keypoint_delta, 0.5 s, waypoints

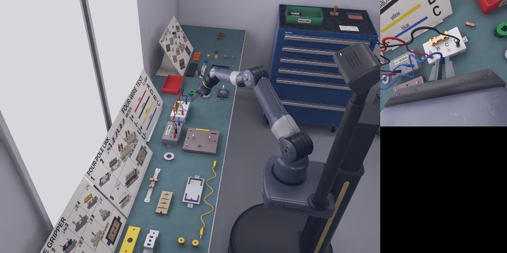R 16 1207 1656, -59 80 10, 30 10 95, 11. Base. Camera 1335, 0 65 76, 100 0 0

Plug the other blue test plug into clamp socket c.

R471549521481481519471475499 B500500500
